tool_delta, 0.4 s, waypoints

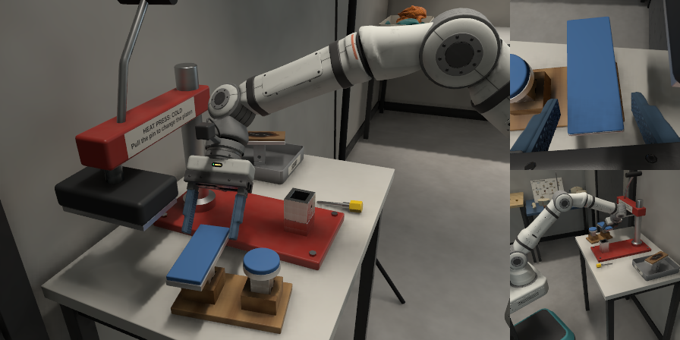R -88 403 582, -18 74 -65, -97 0 26, 72. Camera 506, -1 45 89, 100 3 0

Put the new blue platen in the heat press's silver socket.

R503499525500500500500
